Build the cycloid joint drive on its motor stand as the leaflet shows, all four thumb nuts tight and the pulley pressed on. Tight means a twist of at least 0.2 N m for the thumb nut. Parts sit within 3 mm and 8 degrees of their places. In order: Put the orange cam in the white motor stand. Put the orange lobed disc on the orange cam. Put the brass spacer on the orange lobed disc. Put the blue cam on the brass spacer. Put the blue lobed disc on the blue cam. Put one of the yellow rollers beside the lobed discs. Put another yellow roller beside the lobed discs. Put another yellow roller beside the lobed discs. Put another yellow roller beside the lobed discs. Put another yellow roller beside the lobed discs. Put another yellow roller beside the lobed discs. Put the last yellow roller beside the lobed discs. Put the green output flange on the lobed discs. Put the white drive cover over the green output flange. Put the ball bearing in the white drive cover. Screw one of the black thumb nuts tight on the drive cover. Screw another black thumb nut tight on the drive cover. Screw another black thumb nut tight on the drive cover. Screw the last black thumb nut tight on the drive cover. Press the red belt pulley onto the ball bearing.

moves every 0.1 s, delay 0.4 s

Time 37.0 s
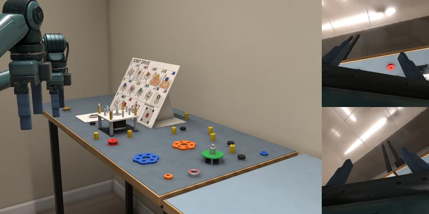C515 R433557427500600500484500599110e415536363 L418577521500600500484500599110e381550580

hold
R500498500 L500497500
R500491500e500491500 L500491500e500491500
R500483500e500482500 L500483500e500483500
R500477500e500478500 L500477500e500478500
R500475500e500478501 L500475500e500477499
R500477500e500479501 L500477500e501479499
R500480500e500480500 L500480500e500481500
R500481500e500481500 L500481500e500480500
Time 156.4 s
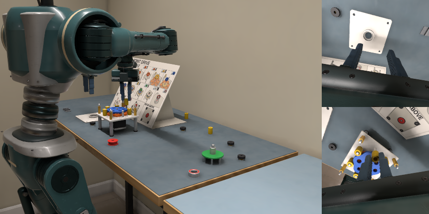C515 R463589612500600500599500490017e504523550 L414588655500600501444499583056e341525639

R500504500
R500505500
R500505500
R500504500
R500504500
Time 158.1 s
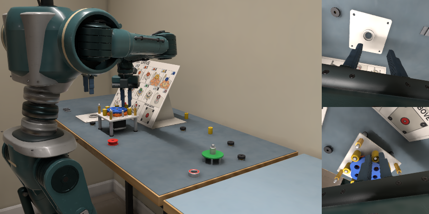C515 R463595612500600500599500490017e503526550 L414588655500600501444499583056e341525639

hold
hold
R500493500
R501484500500500500505
R507477496
R516476490
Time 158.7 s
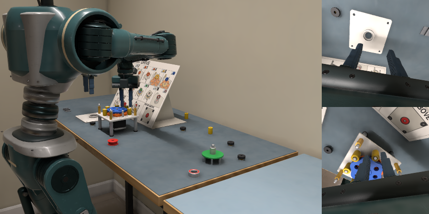C515 R463595612500600499599500489025e503526550 L414588655500600501444499583056e341525639

R527484483
R535495477500500500503
R538500476
R538501477499500500503
R539501479
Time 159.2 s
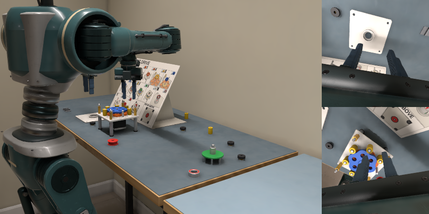C515 R469585608500600500599500489030e510520545 L414588655500600500444499583056e341525639

R540502481
R542502484500500500500
R542503488
R544505490
R545507490
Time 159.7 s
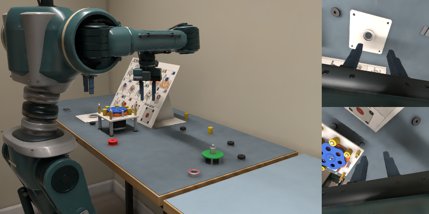C515 R491585596500600499599500489036e523520529 L414588655500600500444499583056e341525639

R545508491
R544508492
R544510493
R544512495
R543514499
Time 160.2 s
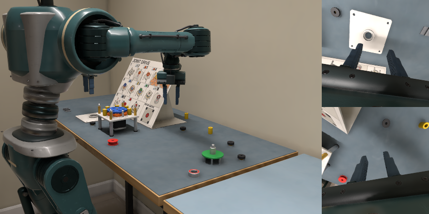C515 R515588590500600499599500489036e529521517 L414588655500600501444499583056e341525639

R541516502
R539522503
R536528504
R525532504
R512533503
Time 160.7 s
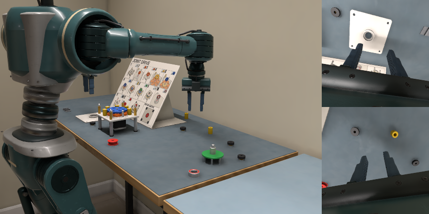C515 R539595588500600499599500489036e529526516 L414588655500600501444499583056e341525639

R503527502
R500518501
R500509501
hold
hold
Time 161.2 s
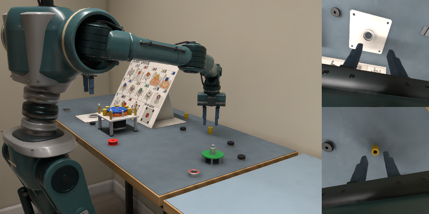C515 R551611590500600499599500489036e525535523 L414588655500600501444499583056e341525639

hold
R501500503500500500494
R502500505
hold
R500500501500500500495
hold
